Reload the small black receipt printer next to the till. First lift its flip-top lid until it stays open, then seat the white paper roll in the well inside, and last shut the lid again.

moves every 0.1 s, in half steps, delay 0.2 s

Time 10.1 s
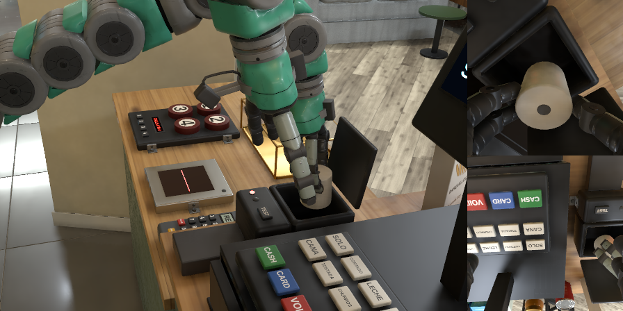C530 R517594401523597507472500596126t500425645i512574646m488574647e451517359 L536630447518598495539498592044t500531645i512470646m488470646e462568442

hold
hold
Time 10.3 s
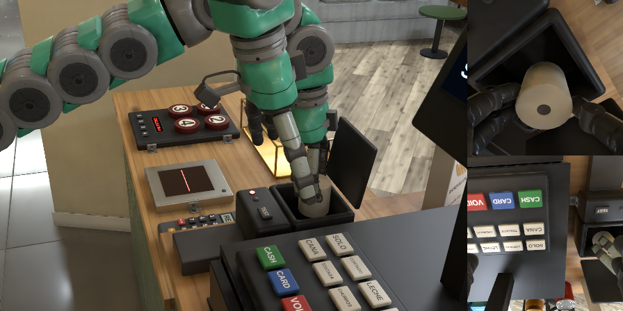C530 R517594401523597507472500596126t500425645i512574646m488574647e451517359 L536633447514599495539500592044t500531645i512470646m488470646e465573443

hold
L500514500500506500500
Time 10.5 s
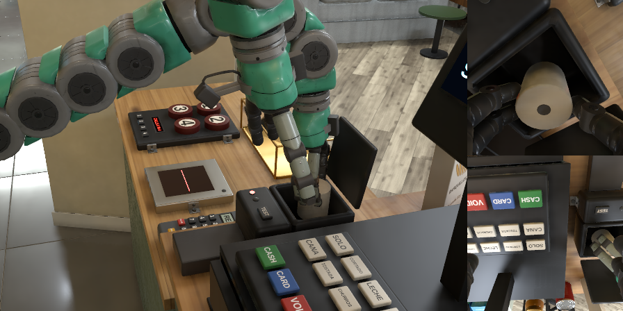C530 R517594402523597507472500596126t500425645i512574646m488574647e451517359 L536634447513599494539500592044t500531645i512470646m488470646e465573443

L499528502500510500500
L499530502500508500500
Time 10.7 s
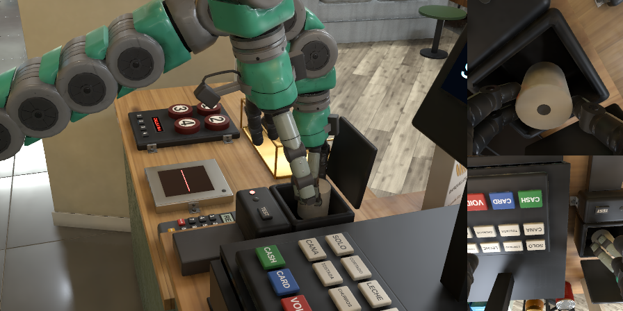C530 R517594402523597507472500596126t500425645i512574646m488574647e451517359 L536634447513599494539500592044t500531645i512470646m488470646e465573443

L498526499
L500524500
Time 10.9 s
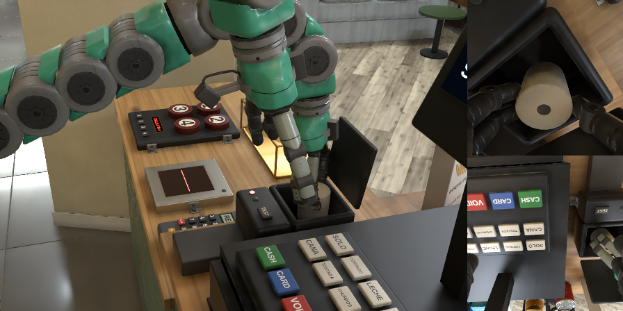C530 R517594402523597507472500596126t500425645i512574646m488574647e451517359 L536637447512599494543500590044t500531645i512470646m488470646e465574443

L499522502t500492499i500507499m500506499
L499514502t500497500i500502500m500502500
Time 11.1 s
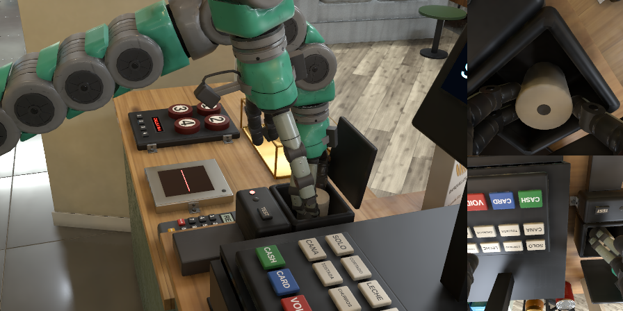C530 R517594402523597507472500596126t500425645i512574646m488574647e451517359 L536640447512599494543500590044t500531645i512470646m488470646e465574443

L500508500t500501500i500499500m500499500
L500506500t500502500i500499500m500499500
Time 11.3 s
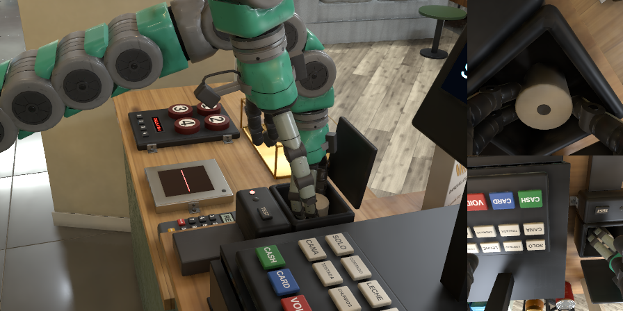C530 R517594402523597507472500596126t500425645i512574646m488574647e451517359 L536642447513599494543500590045t500531645i512469647m488470646e464573443

Lt500503500i500498500m500498500
Lt500503500i500497500m500498500
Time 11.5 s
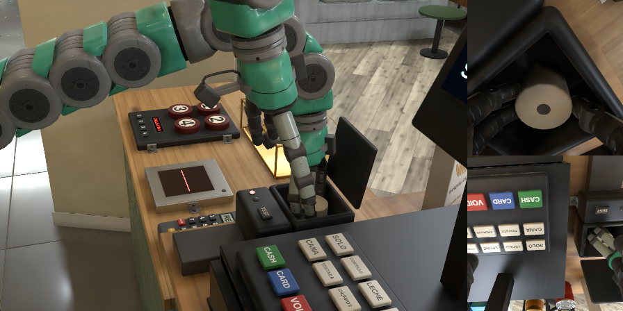C530 R517594402523597507472500596126t500425645i512574646m488574647e451517359 L536642447513599494543500590046t500532645i512469647m488468647e464573443

Lt500504500i500496500m500498500
hold
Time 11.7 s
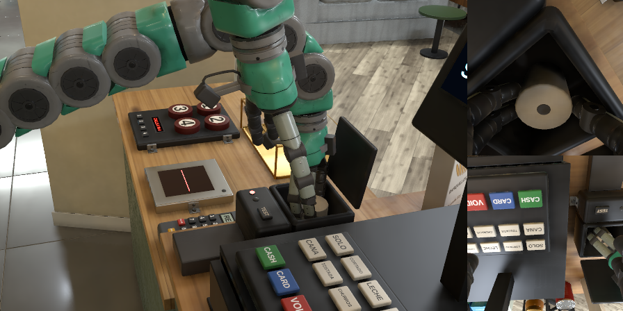C530 R517594402523597507472500596126t500425645i512574646m488574647e451517359 L536642447513599494543500590047t500532645i512469647m488467647e464573443

Lt500505500i500495500
Lt500506500i500494499
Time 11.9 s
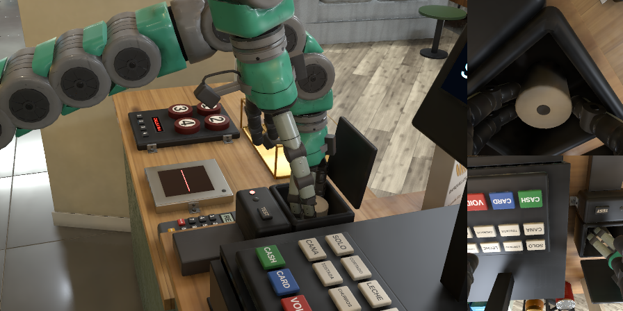C530 R517594402523597507472500596126t500425645i512574646m488574647e451517359 L536642447513599494543500590047t500532645i512469647m488466647e464573443

Li500493499
Lt500507500
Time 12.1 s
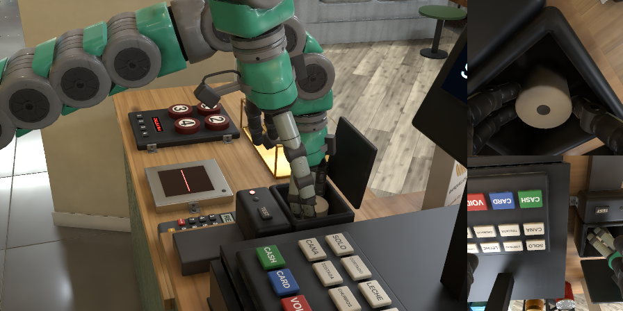C530 R517594402523597507472500596126t500425645i512574646m488574647e451517359 L536642447513599494543500590048t500532645i512469647m488466647e464573443

Li500492500
L502498501t500508500i500491500
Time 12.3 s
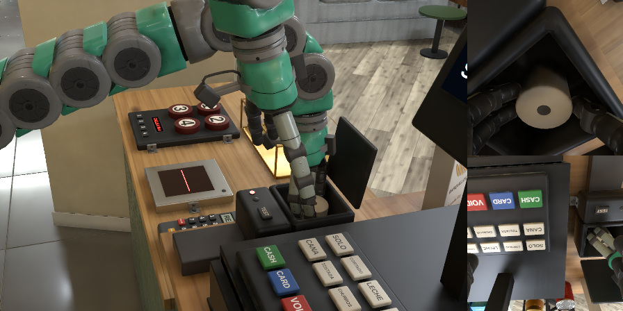C530 R517594402523597507472500596126t500425645i512574646m488574647e451517359 L536642447513599494543500590048t500533645i512469646m488466647e464573443

L502480501i500490500
L499456502501502498500t500509500i500490500
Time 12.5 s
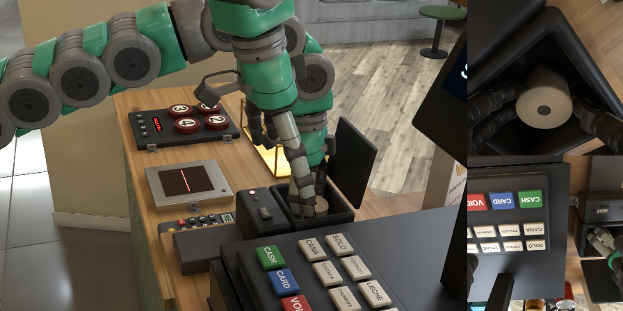C530 R517594402523597507472500596126t500425645i512574646m488574647e451517359 L536642447512599494543500591048t500533645i512469646m488466647e465573443

L492434503501504494500i500492500
R502500505t500504500i500495500m500496500 L482418507502502490500i500501500
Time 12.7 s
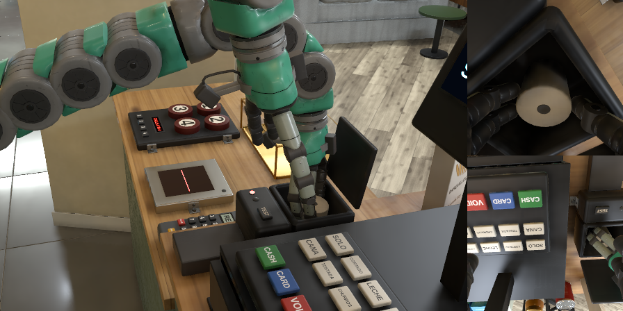C530 R517594402523597507472500596126t500425645i512574646m488574647e451517359 L536640447513599494542500591055t500537645i512464646m488466647e464572443

R510502522t500510500i500490500m500490500 L463412514t500499500i500504500
R520504544501500498500t500512500i500488500m500488500 L447416527t500496500i500505500m500499500
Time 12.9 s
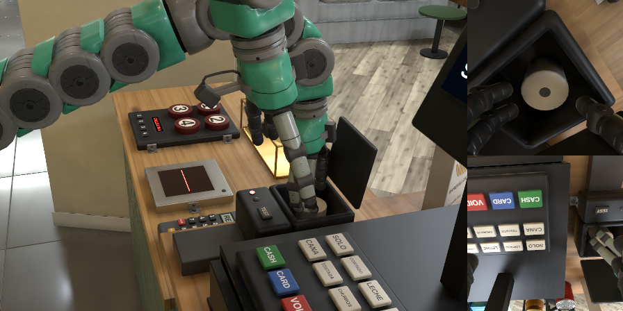C530 R517594402523597507472500596126t500425645i512573646m488574647e451517359 L535632448516599494543498590061t500541645i512459646m488466647e460566443

R531508568502500496500t500511500i500488500m500489500 L436436551t500495500
R539512587502500496500t500508500i500488500m500489500 L430452570t500503500i500495500m500492500
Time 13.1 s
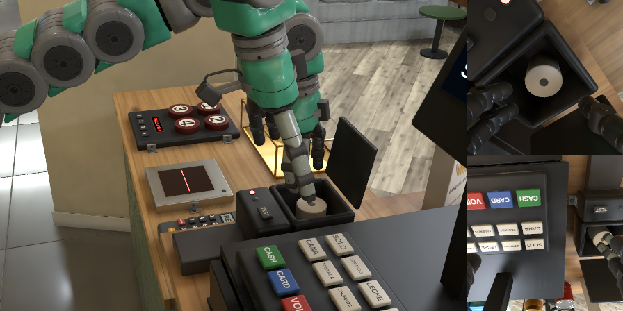C530 R518594404523597507472500596117t500432646i512566647m488567647e453517363 L530623449518598495543497590059t500540645i512462646m488466647e455558443

R543514597502500494500t500506500i500488500m500489500 L430468581499500508500t500510500i500489500m500487500
R547514601t500505500i500488500m500489500 L431474583497500512500t500516500i500484500m500483500
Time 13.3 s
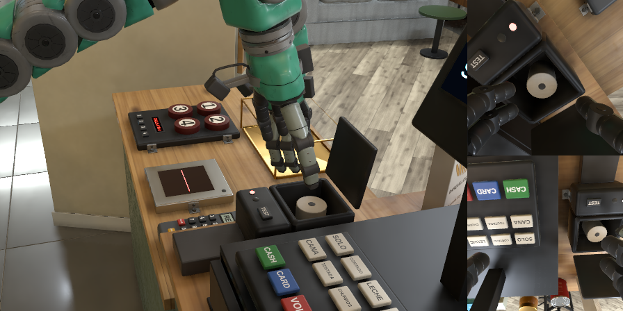C530 R522595412524597507472500596103t500439646i512559647m488560647e457519370 L523617455518598495543496590056t500538645i512464646m488465647e448551446

R553514599501500494500t500506500i500488500m500489500 L431478588t500518500i500482500m500482500
R561512596503500493500t500507500i500488500m500489500 L430476590t500519500i500482500m500482500
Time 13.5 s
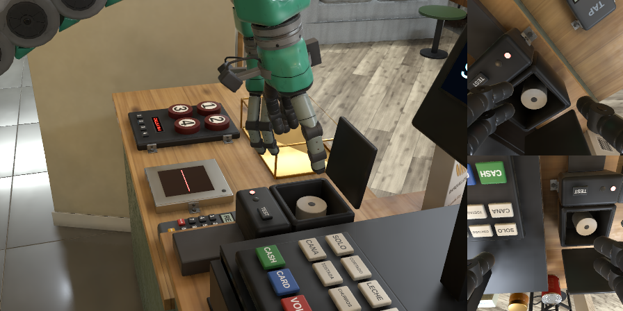C530 R526596423525596507472500596092t500443646i512551647m488553647e462522379 L516614463515599495543498590070t500544645i512457647m488457647e444549451

R570512585503498493500t500508500i500489500m500489500 L431478588t500519500i500483500m500482500
R584512573503498493500t500509500i500495500m500490500 L433480584t500514501i500487501
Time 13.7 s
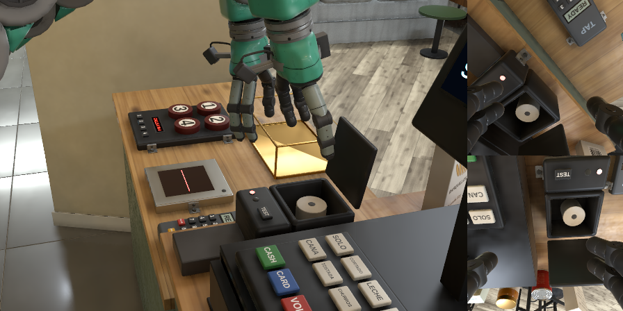C530 R531597433527596507473501596082t500446646i512544647m488546647e467525388 L508611472514599494543500590093t500556645i512445647m488446647e438545456

R594510559503500493500t500509500i500496500m500495500 L439480574i500489500m500489500
R599510548503500493500t500509500m500497500 L451484562t500505500m500494500
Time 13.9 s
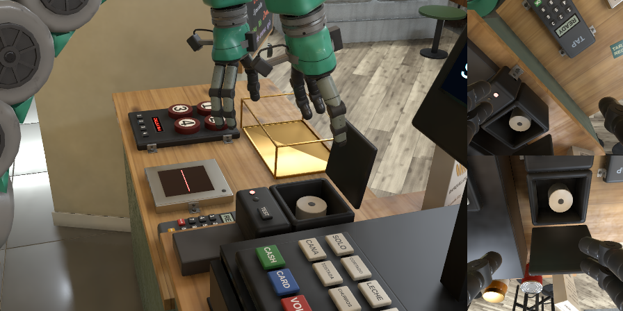C530 R539598442528596508472500596071t500451646i512538647m488540647e475530395 L501610481513599494543500590117t500568646i512434647m488434647e433543461

R590518539503500493500t500509500 L466490542
R570530529t500501499i500496499m500496499 L480494526
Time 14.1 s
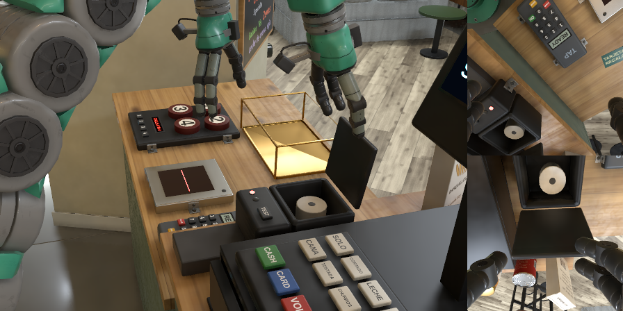C530 R549599448530595508472500596063t500457646i512536647m488537647e484536401 L494607488514599494543500590126t500573646i512427647m488427647e429541464

R544544515502500494500t500501500i500499500m500499500 L491498511
R514556504t500502500i500501500
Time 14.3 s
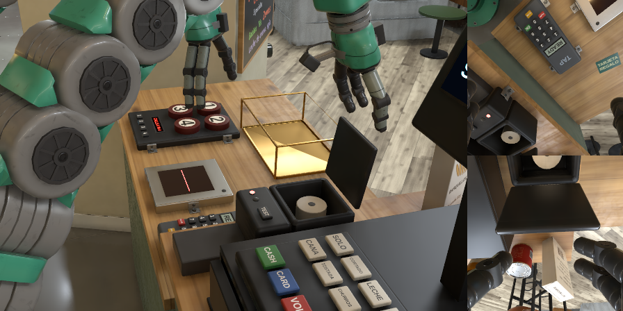C530 R559601453531595509472500596056t500462646i512535646m488535647e490541405 L491606492513599494543500590126t500575646i512426647m488426647e427540466

R479540493i500501500m500501500
R455522487i500501500 L500500500
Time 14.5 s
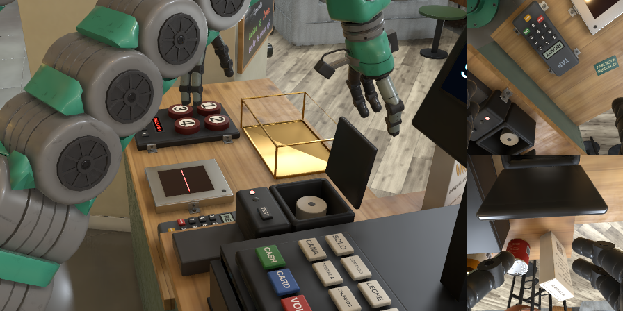C530 R561606454532594509472500596056t500461646i512534646m488534647e491543405 L490606493513599494543500590126t500575646i512426647m488426647e427541466

R438506482
R428496480
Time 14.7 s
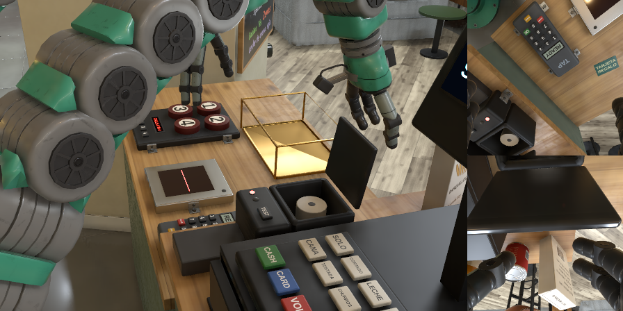C530 R558610453533594509472500596055t500463646i512535646m488535647e487541403 L490606493513599494543500590126t500575646i512426647m488426647e427541466

R426504479
R426516481
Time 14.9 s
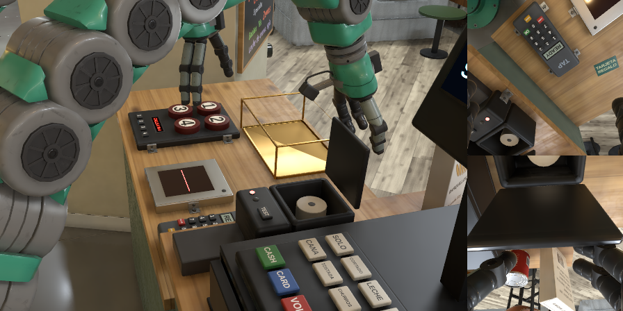C530 R551610451533594510472500596054t500464646i512535646m488535647e480537400 L491606493513599494543500590126t500575646i512426647m488426647e427541466

R431532483
R441536485
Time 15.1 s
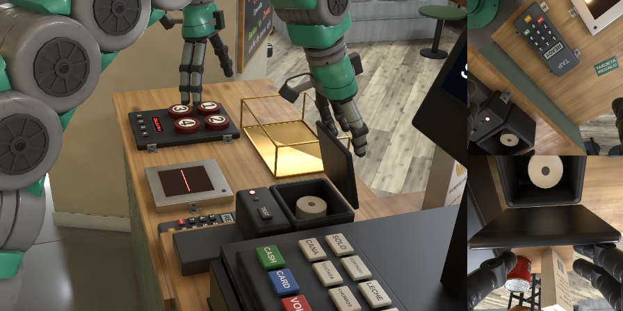C530 R544611448534594510472500596054t500464646i512535646m488535647e473534398 L490606493513599494543500590126t500575646i512426647m488426647e427541466

R452544486
R463542490
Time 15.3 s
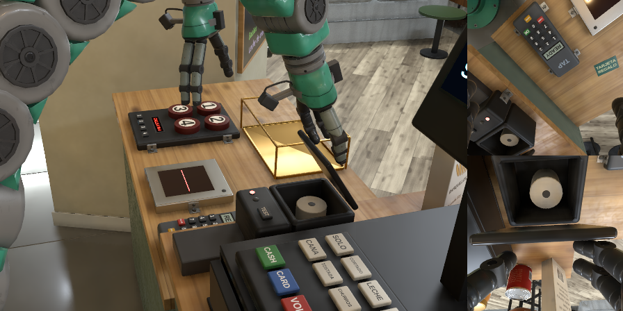C530 R537615446534594510472500596054t500464646i512535646m488535647e468533396 L490606493513599494543500590126t500575646i512426647m488426647e427541466

R472540494
R478540495
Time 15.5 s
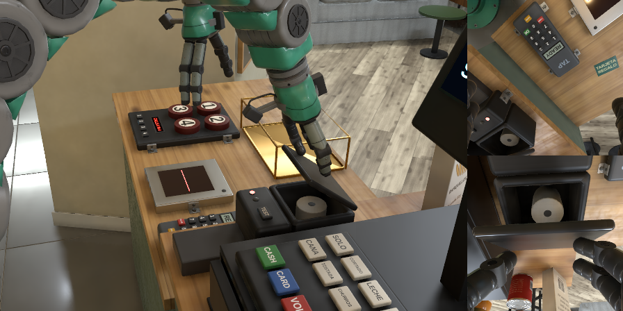C530 R532619445533594510472500596054t500464646i512535646m488535647e465534396 L490606493513599494543500590126t500575646i512426647m488426647e427541466

R486536496
R490530498
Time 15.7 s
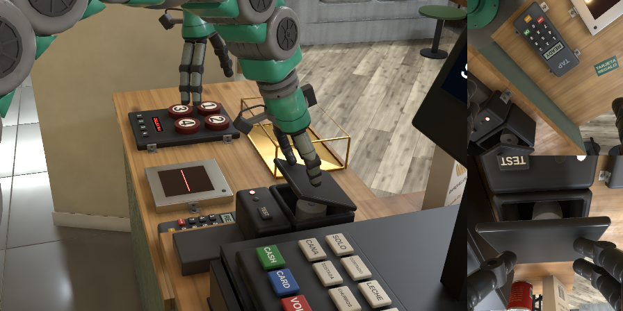C530 R529624444533594510472500596054t500464646i512535646m488535647e464535396 L490606493513599494543500590126t500575646i512426647m488426647e427541466

R493526497
R494520498
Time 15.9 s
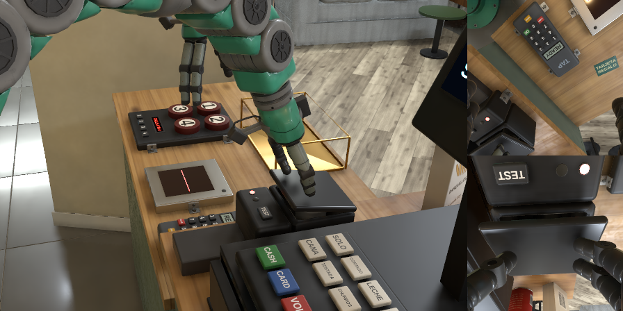C530 R528627444533594510472500596054t500464646i512535646m488535647e463536397 L490606493513599494543500590126t500575646i512426647m488426647e427541466

hold
hold
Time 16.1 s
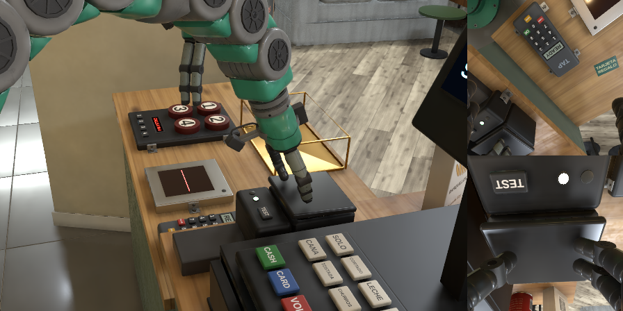C530 R527630443533594510472500596054t500464646i512535646m488535647e463537397 L490606493513599494543500590126t500575646i512426647m488426647e427541466

hold
hold
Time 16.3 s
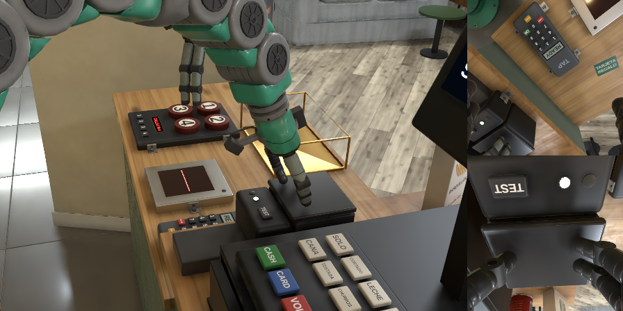C530 R527630443533594510472499596054t500464646i512535646m488535647e463537397 L490606493513599494543500590126t500575646i512426647m488426647e427541466

Ri500501501
L500498500
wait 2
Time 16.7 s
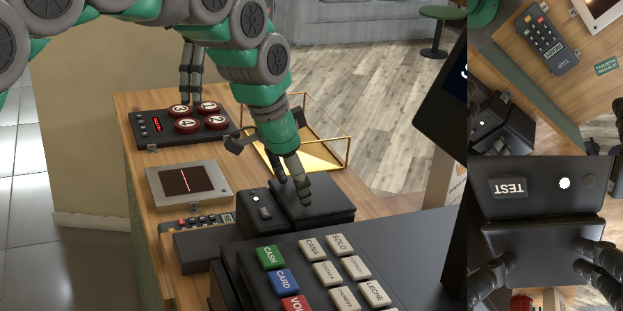C530 R527630443533594510472499596054t500464646i512535646m488535647e463537397 L490606493513599494543500590126t500575646i512426647m488426647e427541466

R498486499t500499500i500502501m500501500
R494466499t500494500i500509501m500507500
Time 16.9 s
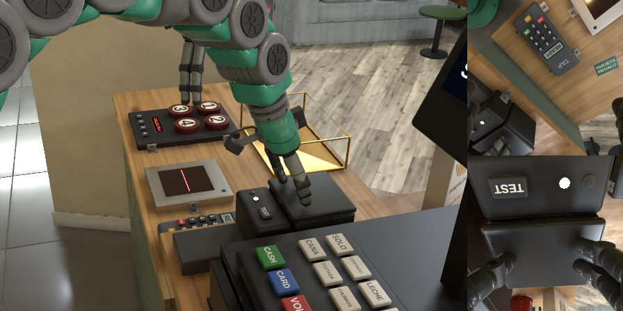C530 R527630443533594510472499596054t500464646i512534646m488535647e463537397 L490606493513599494543500590126t500575646i512426647m488426647e427541466

R484440497t500488500i500513500m500512500
R475428493t500484500i500516499m500516500
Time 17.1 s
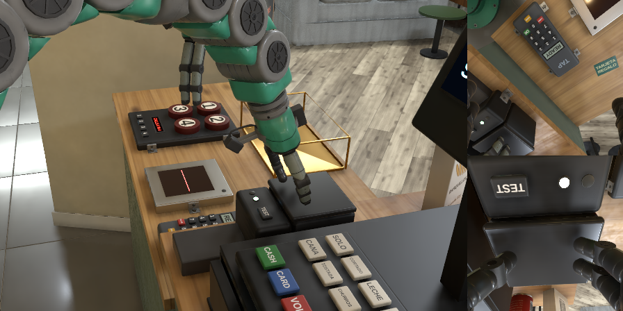C530 R527627443533594510472500596058t500462646i512537647m488537647e462535396 L490606493513599494543500590126t500575646i512426647m488426647e427541466

R464418488t500482500i500517499m500518500
R457416488t500482500i500517500m500518500
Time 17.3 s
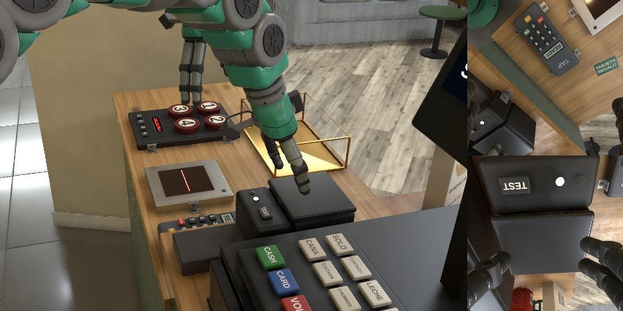C530 R524619443533594510472500596076t500453646i512547647m488546647e459532394 L490606493513599494543500590126t500575646i512426647m488426647e427541466

R455424487t500482500i500517500m500518500
R460438491t500486500i500512500
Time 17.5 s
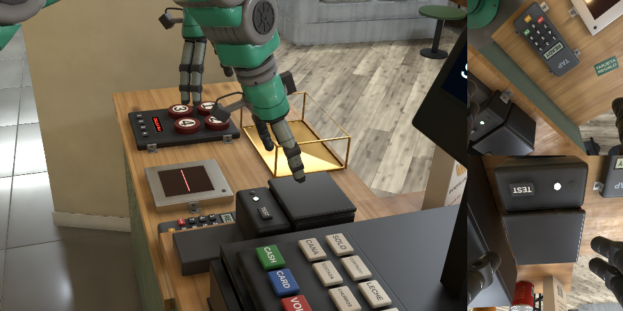C530 R519611441533594510472500596099t500441646i512558647m488557647e454528390 L490606493513599494543500590126t500575646i512426647m488426647e427541466

R470458494t500491500i500511499m500511499
R481472494t500494499
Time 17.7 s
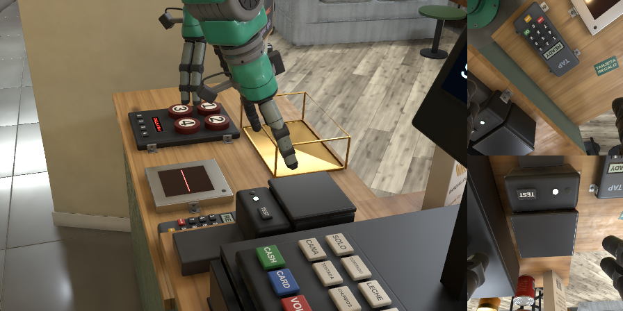C530 R515604440533594510472500596120t500430646i512568647m488568647e450525388 L490606493513599494543500590126t500575646i512426647m488426647e427541466

R493486497t500497499
R496494498
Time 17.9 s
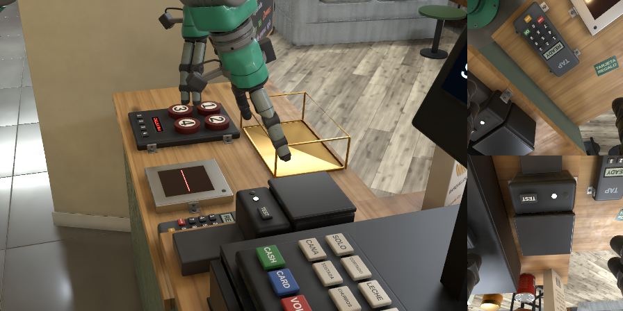C530 R513601439533594510472500596126t500426646i512573646m488573646e448523387 L490606493513599494543500590126t500575646i512426647m488426647e427541466

hold
hold
